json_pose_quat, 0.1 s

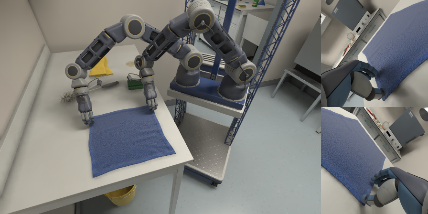R 726 -417 28, 2 3 -100, 69 72 4, 42, tips 13 12 104, 17 67 105, 4 67 105, -10 67 102. L 523 -219 28, 3 3 -100, -69 -72 -4, 42, tips 13 -12 104, 17 -67 105, 4 -66 105, -10 -67 102. Camera 1091 129 616, -67 -33 -67, -46 89 1
{"right": {"position": [0.726, -0.417, 0.028], "rotation": [0.005, 0.372, 0.928, 0.019], "gripper": 0.042, "thumb": [0.013, 0.012, 0.104], "index": [0.017, 0.067, 0.105], "middle": [0.004, 0.067, 0.105], "ring": [-0.010, 0.067, 0.102]}, "left": {"position": [0.523, -0.219, 0.028], "rotation": [0.019, -0.928, 0.373, -0.008], "gripper": 0.042, "thumb": [0.013, -0.012, 0.104], "index": [0.017, -0.067, 0.105], "middle": [0.004, -0.066, 0.105], "ring": [-0.010, -0.067, 0.102]}}

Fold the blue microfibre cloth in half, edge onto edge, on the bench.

{"right": {"position": [0.726, -0.418, 0.028], "ring": [-0.010, 0.068, 0.102]}, "left": {"ring": [-0.010, -0.068, 0.102]}}
